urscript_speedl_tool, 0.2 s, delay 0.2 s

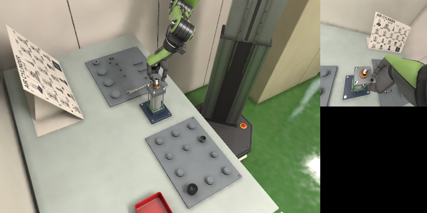R 15 722 746, 12 98 -15, -99 13 4, 10, tips 15 29 125, 15 65 125, 6 44 74, -10 40 66. Base. Camera 881, 2 77 64, 100 -3 0

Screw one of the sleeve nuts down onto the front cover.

speedl(in_tool([0.000, 0.000, 0.000, 0.00, 0.00, 0.00]), a=5)
rq_move(249)
set_thumb([0.000, 0.015, 0.000])
set_index([0.002, -0.019, -0.001])
set_middle([0.000, 0.000, 0.000])
set_ring([0.000, 0.000, 0.000])
set_base([0.000, 0.000, 0.00])
